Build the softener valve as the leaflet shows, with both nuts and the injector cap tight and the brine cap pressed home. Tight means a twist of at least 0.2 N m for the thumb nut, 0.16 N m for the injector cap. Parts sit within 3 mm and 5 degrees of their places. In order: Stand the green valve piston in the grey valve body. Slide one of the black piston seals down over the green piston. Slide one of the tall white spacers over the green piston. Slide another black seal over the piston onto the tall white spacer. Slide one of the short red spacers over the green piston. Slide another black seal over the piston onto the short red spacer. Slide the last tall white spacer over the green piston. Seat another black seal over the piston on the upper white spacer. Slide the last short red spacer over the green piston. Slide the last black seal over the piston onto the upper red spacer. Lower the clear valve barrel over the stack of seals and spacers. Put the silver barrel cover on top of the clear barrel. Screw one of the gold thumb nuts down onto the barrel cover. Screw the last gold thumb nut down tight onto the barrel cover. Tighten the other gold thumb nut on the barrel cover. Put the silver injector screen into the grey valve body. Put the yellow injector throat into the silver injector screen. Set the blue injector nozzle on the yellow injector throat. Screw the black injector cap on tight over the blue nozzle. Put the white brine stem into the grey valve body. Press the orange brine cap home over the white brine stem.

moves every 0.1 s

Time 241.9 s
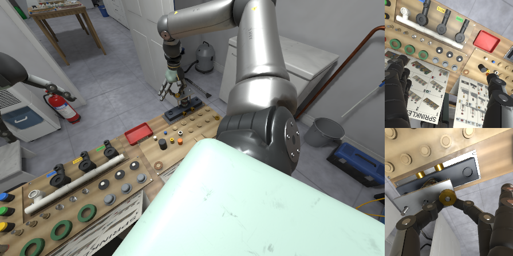C552 R477621406498600502405499468013t500483645i523589640m500513646r477588641e537523366 L401565315500600499554500584126t500576645i523426647m500426647r477426647e424497241

R506501488498531499500
R504501488498531499500
R503500488498530499500e495500501
R501500488498524500500t500508497m500489495
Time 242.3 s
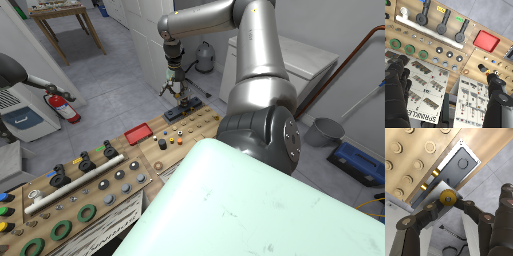C552 R478621407499600501400499509013t500483645i523589640m500514646r477588641e537524366 L401565315500600499554500584126t500576645i523426647m500426647r477426647e424497241

R500500487498517500500m500488495
R499500488498509500500t500508497
Rt500509497m500486495
Rm500485494
Rt500510496m500484493
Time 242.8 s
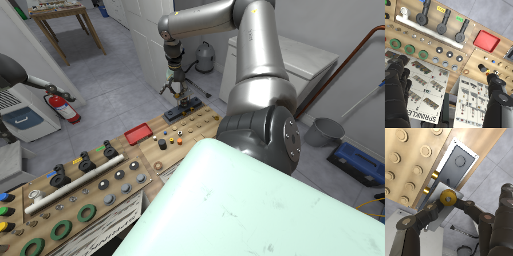C552 R478621407499600501403499526013t500484644i523589640m500514646r477588641e537524366 L401565315500600499554500584126t500576645i523426647m500426647r477426647e423497241

R498500488499500500500
R497500488499506500500m500485494
R497500488498512500500
R497500488498520500500m500484493
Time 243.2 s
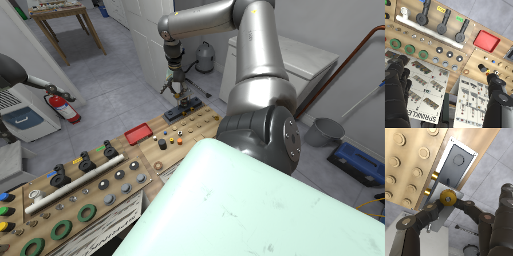C552 R478621407500600501407500536012t500484644i523589640m500514646r477588641e537525366 L401565315500600499554500584126t500576645i523426647m500426647r477426647e423497241

R496500488499527501500e496500500
R495500489499530501500
R494499489499530501500t500511496m500483493
R493499490499530501500
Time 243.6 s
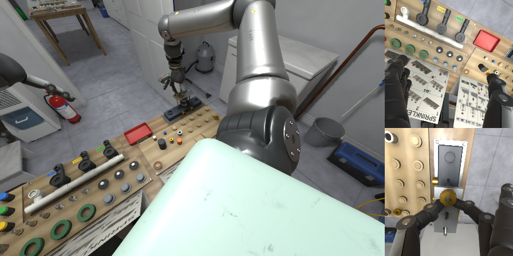C552 R479621407500600501432499573012t500484644i523589640m500514645r477588641e537525367 L400565315500600500554500584126t500576645i523426647m500426647r477426647e423497242

R492499491499530501500
R491499492499530501500
R491499493499529502500
R490499494500524502500
